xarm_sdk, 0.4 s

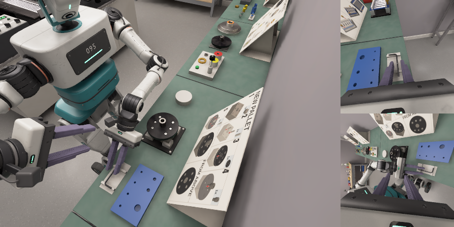R 391 -297 272, 2 71 -71, -1 -71 -71, 50. L 394 -286 35, -1 -70 -71, -100 0 1, 25. Base. Camera 710 -409 695, -29 54 -79, 89 46 -1
right.set_servo_cartesian([390.7, -297.1, 271.6, -134.9, -0.1, -1.2])
right.set_gripper_position(335)
left.set_servo_cartesian([394.1, -285.6, 34.5, 179.5, -44.7, -89.7])
left.set_gripper_position(164)
base.move(0.0, 0.0, 0.0)

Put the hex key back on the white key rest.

right.set_servo_cartesian([390.5, -297.0, 271.8, -134.9, -0.1, -1.1])
left.set_servo_cartesian([388.1, -234.9, 103.9, 179.7, -44.8, -89.9])
left.set_gripper_position(210)
base.move(0.1, 0.0, 0.0)
